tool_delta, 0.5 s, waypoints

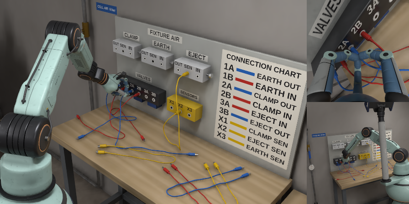R -124 747 1544, 64 64 42, -33 72 -61, 1, tips 0 -6 130, 9 4 133, -8 4 133. Base. Camera 880, 0 46 89, 100 0 0

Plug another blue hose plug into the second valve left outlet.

R500487513500500500499t500503498i490495493m510495493 B500500500
